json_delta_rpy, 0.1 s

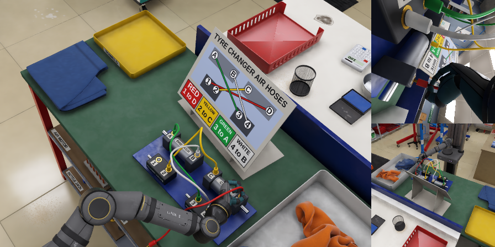R 716 -75 107, 88 -29 -37, 38 90 19, 0, tips 15 30 92, 17 45 92, 6 38 53. Base. Camera 119 -443 1315, 41 45 -80, 77 -63 4

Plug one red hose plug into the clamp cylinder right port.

{"arm": {"position": {"x": 0.3, "y": -0.7, "z": -1.8}, "rotation": {"roll": -0.4, "pitch": 0.6, "yaw": 0.0}}}
